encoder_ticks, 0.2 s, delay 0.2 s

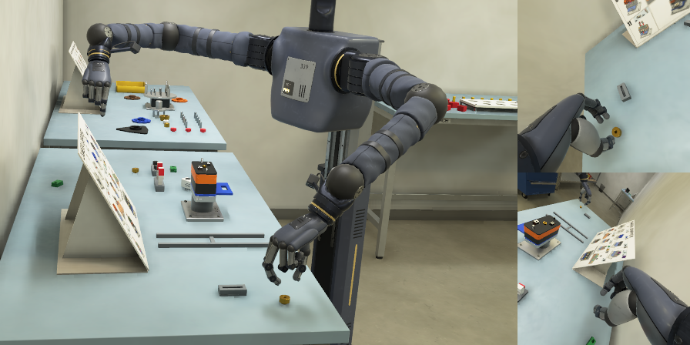R joints 96 59 -94 84 118 -63 -44, 580 -289 1088, 0 0 -100, 45 89 0, 10, tips 16 29 125, 15 65 125, 7 44 74, -10 40 66, -21 39 60. L joints 87 70 -116 66 126 -31 -38, 573 540 911, 0 0 -100, -97 24 0, 31, tips 15 -24 124, 24 -70 125, 6 -70 125, -10 -40 66, -21 -39 59. Torso joints 754. Base. Camera 1465 1550 1490, -60 -76 -27, -79 60 8
3141,2724,981,3003,3387,1327,1547,10,16,29,125,15,65,125,7,44,74,-10,40,66,-21,39,60,3039,2845,734,2798,3478,1693,1617,31,15,-24,124,24,-70,125,6,-70,125,-10,-40,66,-21,-39,59,754,0,0,2048

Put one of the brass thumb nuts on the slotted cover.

3140,2724,981,3003,3387,1327,1546,11,16,29,125,15,64,125,7,44,74,-10,40,65,-21,39,60,3015,2839,743,2791,3490,1708,1602,30,15,-24,125,24,-70,125,6,-69,126,-10,-40,65,-21,-39,58,754,0,0,2048
